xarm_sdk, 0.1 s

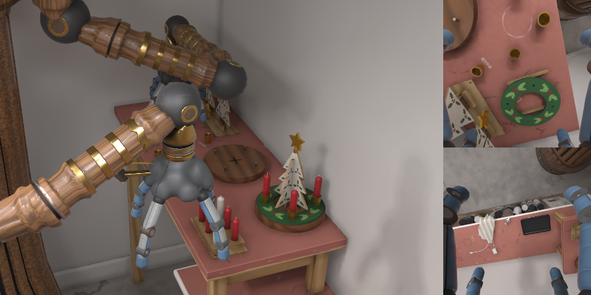R 677 -40 342, 0 0 -100, 0 100 0, 195, tips 0 -110 179, 109 0 179, 0 109 179, -109 0 179. L 90 699 137, 1 -1 -100, -16 -99 1, 195, tips 0 126 168, 126 0 168, 0 -126 168, -126 0 168. Base. Camera 1312 -848 1147, -48 72 -51, 82 57 3
right.set_servo_cartesian([676.7, -40.4, 342.4, -180.0, -0.1, -180.0])
right.set_gripper_position(850)
right.move_thumb(0.0, -109.6, 178.9)
right.move_index(109.4, -0.1, 179.0)
right.move_middle(0.0, 109.4, 179.0)
right.move_ring(-109.4, -0.1, 179.0)
left.set_servo_cartesian([89.8, 699.2, 136.7, 179.4, -0.4, -8.9])
left.set_gripper_position(850)
left.move_thumb(0.0, 126.4, 168.1)
left.move_index(126.5, 0.0, 168.1)
left.move_middle(0.0, -126.4, 168.2)
left.move_ring(-126.3, 0.0, 168.2)
base.move(0.0, 0.0, 0.0)

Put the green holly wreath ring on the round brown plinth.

right.set_servo_cartesian([676.9, -40.7, 342.6, -180.0, 0.0, -180.0])
left.set_servo_cartesian([50.8, 725.3, 114.7, 179.7, -0.1, -9.5])
left.move_thumb(0.0, 127.2, 167.7)
left.move_index(126.8, 0.0, 167.9)
left.move_middle(0.0, -126.6, 168.1)
left.move_ring(-126.6, 0.0, 168.1)
base.move(0.1, 0.1, 0.0)
